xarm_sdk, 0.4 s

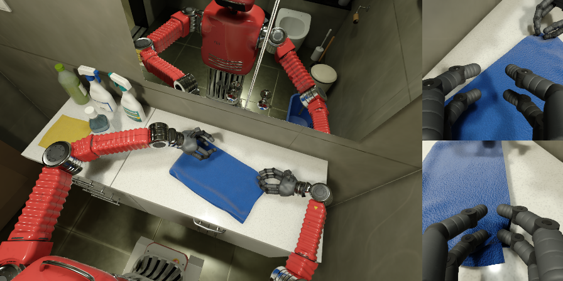R 638 -355 43, 17 84 -51, 96 -26 -10, 10, tips 18 -13 147, 18 13 147, -18 13 146, -18 -14 147. L 664 -106 127, 39 -69 -61, -87 -50 0, 29, tips 18 22 147, 18 -22 146, -18 -22 146, -18 22 146. Camera 257 -206 922, 48 11 -87, 32 -95 5
right.set_servo_cartesian([638.5, -355.4, 42.5, -168.7, -58.7, 65.3])
right.set_gripper_position(69)
right.move_thumb(18.5, -13.2, 146.9)
right.move_index(18.4, 13.1, 146.7)
right.move_middle(-18.4, 12.9, 146.3)
right.move_ring(-18.4, -13.9, 146.6)
left.set_servo_cartesian([663.6, -106.2, 126.6, 179.7, -52.2, -60.0])
left.set_gripper_position(195)
left.move_thumb(18.5, 22.5, 146.7)
left.move_index(18.4, -22.4, 146.4)
left.move_middle(-18.4, -22.3, 146.3)
left.move_ring(-18.4, 22.3, 146.2)

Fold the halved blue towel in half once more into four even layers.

right.set_servo_cartesian([638.2, -355.2, 43.5, -162.6, -57.5, 60.0])
right.set_gripper_position(94)
right.move_thumb(18.5, -14.8, 146.9)
right.move_index(18.4, 15.0, 146.7)
right.move_middle(-18.4, 16.8, 146.3)
right.move_ring(-18.4, -15.0, 146.5)
left.set_gripper_position(197)
left.move_thumb(18.5, 22.7, 146.8)
left.move_index(18.4, -22.7, 146.5)
left.move_middle(-18.4, -22.7, 146.4)
left.move_ring(-18.4, 22.7, 146.2)
